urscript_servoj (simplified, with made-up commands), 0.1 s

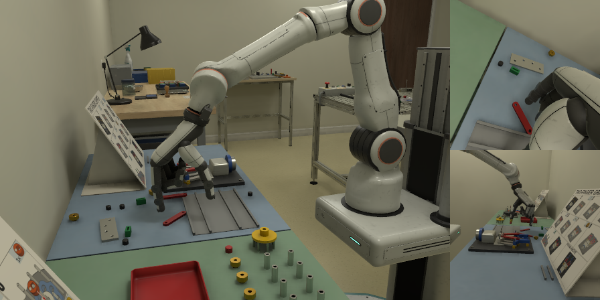R joints 4 8 110 -17 46 7, 604 -21 884, -21 12 -97, 93 -30 -23, 73, tips 22 2 177, 22 132 180, 8 62 106, -14 57 94, -30 56 84. Torso joints 387. Base. Camera 765 870 1264, -28 -92 -28, -96 29 -2
servoj([0.0675, 0.1311, 1.9186, -0.3032, 0.7977, 0.1173])
rq_move(118)
set_thumb([0.022, 0.002, 0.177])
set_index([0.022, 0.132, 0.180])
set_middle([0.008, 0.062, 0.106])
set_ring([-0.014, 0.057, 0.094])
set_little([-0.030, 0.056, 0.084])
set_torso([0.387])
set_base([0.000, 0.000, 0.0000])

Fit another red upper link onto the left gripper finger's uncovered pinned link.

servoj([0.0344, 0.1085, 1.9749, -0.4823, 0.7109, 0.5270])
rq_move(137)
set_thumb([0.022, 0.013, 0.176])
set_index([0.022, 0.129, 0.178])
